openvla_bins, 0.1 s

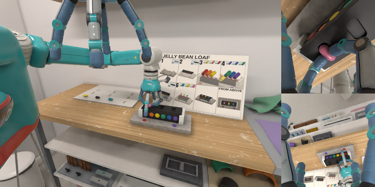R -61 -67 230, 1 93 37, -15 -36 92, 126, tips 0 -73 123, 72 0 123, 0 72 123, -72 0 123. L 43 54 620, 1 93 36, 96 10 -28, 10, tips 0 12 111, 83 0 119, 0 -11 112, -80 0 120. Base. Camera 348, -1 -93 -37

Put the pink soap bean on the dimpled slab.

128 128 128 128 128 128 255 128 128 128 128 128 128 128 128 128 128 128 128 128 128 128 128 128 128 0 128 128 128 128 128 128 128 127 129 128 128 128 128 128 128
